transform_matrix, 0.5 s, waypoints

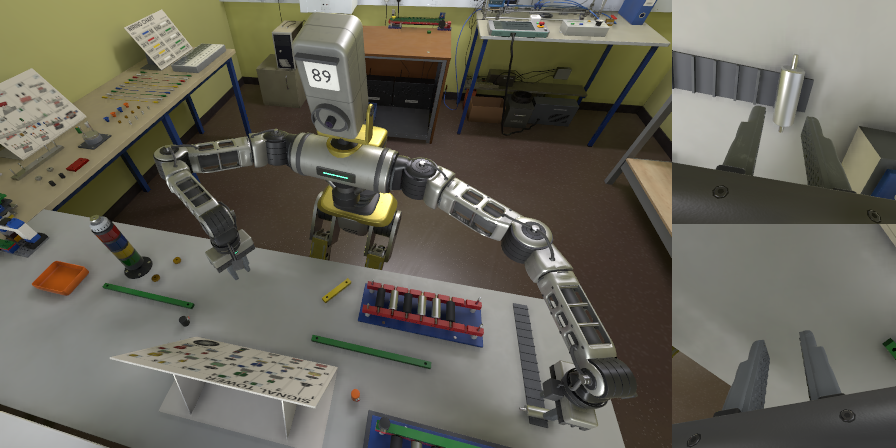R 400 -180 928, 0 0 -100, 92 -40 0, 28. L 422 632 853, 0 -1 -100, 99 12 0, 33. Base. Camera 745 279 1665, -61 -28 -74, -37 93 -4
right matrix: 0.403 0.915 0.002 0.400 0.915 -0.403 0.000 -0.180 0.001 0.002 -1.000 0.928; gripper: 0.028
left matrix: -0.119 0.993 0.000 0.422 0.993 0.119 -0.013 0.632 -0.013 -0.002 -1.000 0.853; gripper: 0.033
base: 0.000 0.000 0.000

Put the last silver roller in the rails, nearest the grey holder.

right matrix: 0.403 0.915 0.001 0.400 0.915 -0.403 0.000 -0.180 0.000 0.001 -1.000 0.927
left matrix: -0.170 0.986 0.000 0.424 0.986 0.170 -0.002 0.637 -0.002 0.000 -1.000 0.800
